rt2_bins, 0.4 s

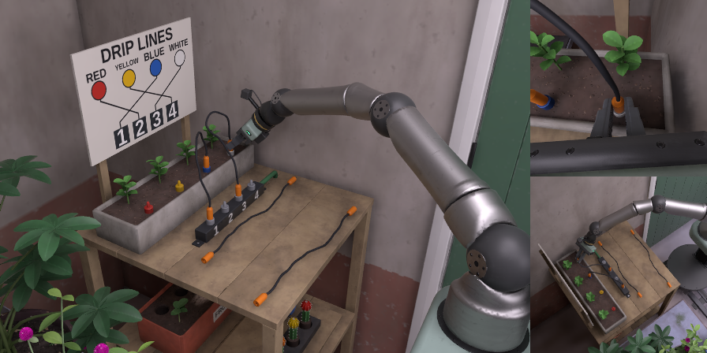R 816 -312 106, 71 12 -70, 17 -99 0, 15. Base. Camera 41 819 790, 44 -75 -50, -86 -51 1

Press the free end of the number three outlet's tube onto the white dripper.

0 128 128 128 128 128 128 177 128 128 128
